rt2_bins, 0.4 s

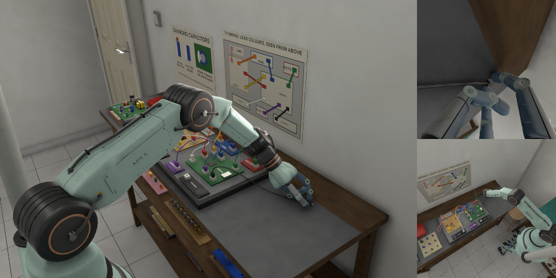R 684 9 8, 32 -59 -74, 36 -65 67, 28, tips 0 28 103, 16 10 147, -17 10 147. Base. Camera 0 -605 758, 43 76 -49, 84 -53 -8

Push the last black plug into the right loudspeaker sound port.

0 128 128 128 128 128 128 242 128 128 128 120 124 126 137 122 125 128 128 128
